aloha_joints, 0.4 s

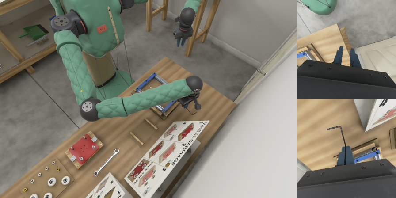R joints 82 27 -75 86 80 -100 72, 877 -58 94, 3 0 -100, -25 -97 0, 2. L joints 96 63 -85 129 -81 95 -146, 584 261 153, -1 -2 -100, 54 84 -3, 22. Torso joints 590. Base. Camera 1018 -549 974, -32 37 -87, 74 67 2
[1.676, 1.093, -1.491, 2.257, -1.411, 1.656, -2.540, 0.20, 1.429, 0.468, -1.301, 1.504, 1.396, -1.745, 1.250, 0.02, 0.590, 0.000, 0.000, 0.000]

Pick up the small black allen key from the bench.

[1.645, 0.974, -1.447, 2.157, -1.229, 1.552, -2.527, 0.20, 1.410, 0.596, -1.297, 1.819, 1.289, -1.653, 1.117, 0.00, 0.590, 0.000, 0.000, 0.000]
